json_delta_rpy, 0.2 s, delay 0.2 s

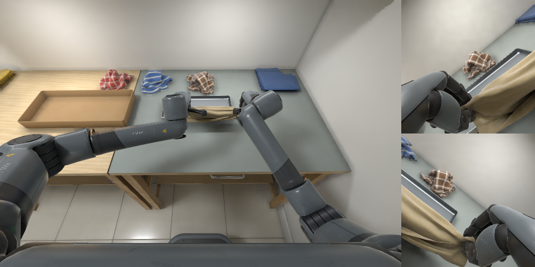R 634 -186 87, 19 0 -98, 98 0 19, 0, tips 18 45 121, 25 59 125, 6 52 122, -14 43 57. L 632 61 86, 20 0 -98, -98 0 -20, 0, tips 19 -45 121, 25 -62 125, 6 -58 124, -14 -43 57. Base. Head 0 54. Camera 123 0 629, 58 0 -81, 0 -100 0

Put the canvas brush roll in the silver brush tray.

{"right": {"position": {"x": 15.5, "y": 11.2, "z": -0.6}, "rotation": {"roll": -0.1, "pitch": -1.6, "yaw": 0.0}}, "left": {"position": {"x": 15.4, "y": 12.8, "z": -0.4}, "rotation": {"roll": -0.4, "pitch": -1.6, "yaw": -0.1}}}
